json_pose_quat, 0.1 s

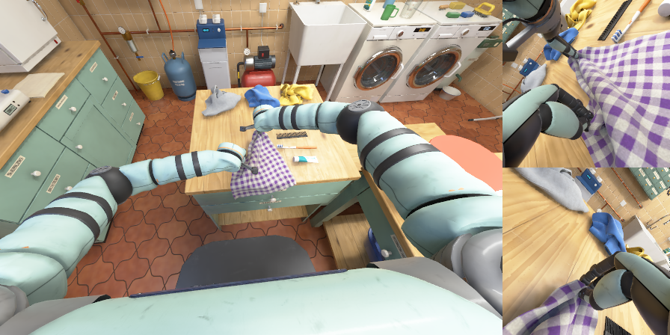R 633 -100 856, 3 0 -100, 99 -13 3, 0, tips 9 41 101, 18 45 104, 2 47 106. L 467 -9 853, -2 0 -100, -97 24 2, 0, tips 13 -49 98, 17 -36 101, 4 -43 104. Base. Head -6 54. Camera 99 -7 1422, 52 -6 -85, -10 -100 1
{"right": {"position": [0.633, -0.100, 0.856], "rotation": [0.011, 0.753, 0.658, 0.010], "gripper": 0.000, "thumb": [0.009, 0.041, 0.101], "index": [0.018, 0.045, 0.104], "middle": [0.002, 0.047, 0.106]}, "left": {"position": [0.467, -0.009, 0.853], "rotation": [0.007, 0.617, -0.787, -0.006], "gripper": 0.000, "thumb": [0.013, -0.049, 0.098], "index": [0.017, -0.036, 0.101], "middle": [0.004, -0.043, 0.104]}, "base": [0.000, 0.000, 0.000], "head": [-0.100, 0.949]}

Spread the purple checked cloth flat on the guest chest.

{"right": {"thumb": [0.015, 0.057, 0.093], "index": [0.016, 0.032, 0.098], "middle": [0.004, 0.038, 0.101]}, "left": {"position": [0.467, -0.008, 0.860], "thumb": [0.016, -0.059, 0.092], "index": [0.016, -0.028, 0.097], "middle": [0.004, -0.036, 0.100]}}
